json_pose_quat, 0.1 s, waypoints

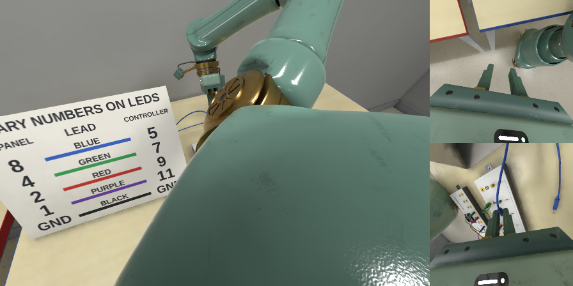R 194 -493 134, -19 39 -90, 29 -85 -43, 9. L 390 264 184, 3 -38 -93, -100 -8 0, 34. Base. Head -82 50. Camera 132 -76 493, 9 -64 -77, -99 -14 0
{"right": {"position": [0.194, -0.493, 0.134], "rotation": [0.214, -0.961, -0.163, 0.065], "gripper": 0.009}, "left": {"position": [0.390, 0.264, 0.184], "rotation": [0.130, 0.723, -0.664, 0.141], "gripper": 0.034}, "base": [0.000, 0.000, 0.000], "head": [-1.432, 0.874]}

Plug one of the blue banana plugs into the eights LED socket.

{"right": {"position": [0.191, -0.473, 0.139], "rotation": [0.253, -0.928, -0.275, 0.001], "gripper": 0.000}, "left": {"position": [0.390, 0.263, 0.184], "rotation": [0.130, 0.725, -0.660, 0.146]}, "base": [0.000, 0.000, 0.001], "head": [-1.425, 0.873]}
